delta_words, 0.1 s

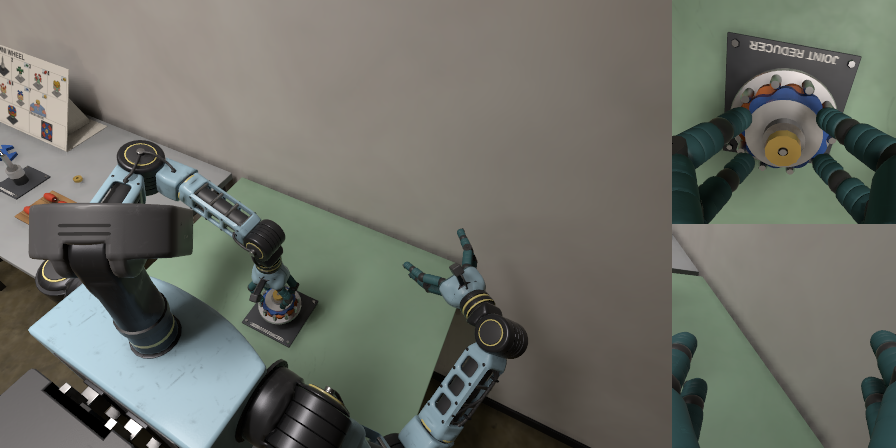R 236 683 525, -30 20 93, 83 -42 36, 112, tips 19 -66 131, 19 66 131, -19 66 131, -19 -66 131. L -128 885 545, 1 100 1, -95 1 32, 42, tips 19 29 131, 19 -29 131, -19 -29 131, -19 29 131. Base. Camera 997, 2 75 67, 100 -3 0

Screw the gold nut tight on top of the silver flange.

R right 0 tipaway 0t500500500i500500500m500500500r500500500 L left 4 up 16 away 4 tipaway 2 ccw 2 tipright 4 open 1t500500500i500500500m500500500r500500500
